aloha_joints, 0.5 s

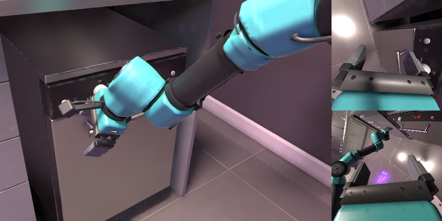R joints 15 27 131 120 39 49, 519 -179 951, 71 56 -43, 20 -75 -63, 94. L joints 4 83 61 -101 12 -51, 902 171 631, 58 -4 -81, 55 -72 42, 94. Camera 578 670 1056, 25 -82 -52, -94 -34 9
[0.079, 1.452, 1.070, -1.758, 0.203, -0.888, 1.00, 0.262, 0.471, 2.285, 2.097, 0.683, 0.852, 1.00]

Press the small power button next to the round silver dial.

[0.108, 1.287, 1.351, -1.683, 0.205, -0.960, 1.00, 0.262, 0.471, 2.286, 2.098, 0.683, 0.850, 1.00]
